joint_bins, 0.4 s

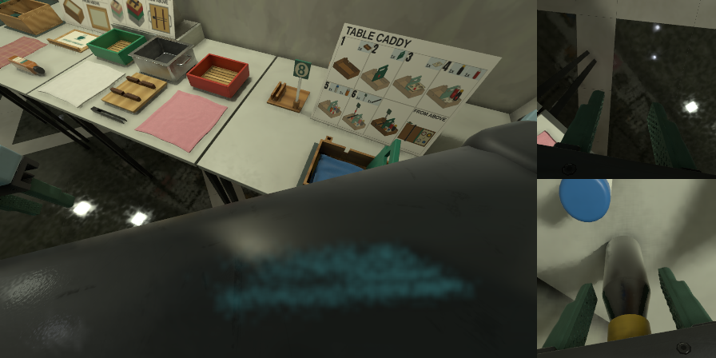R joints 75 92 -83 53 99 -58 26, 274 -851 71, 10 -23 -97, 91 42 0, 61. L joints 99 75 -66 132 100 -103 59, 331 327 232, 0 0 -100, -1 100 0, 43. Torso joints 477. Base. Head -15 62. Camera 127 -17 528, 45 -12 -88, -26 -97 0

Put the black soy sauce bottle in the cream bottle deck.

127 128 127 128 129 129 129 142 128 128 128 128 128 128 128 101 128 128 128 128 128 128
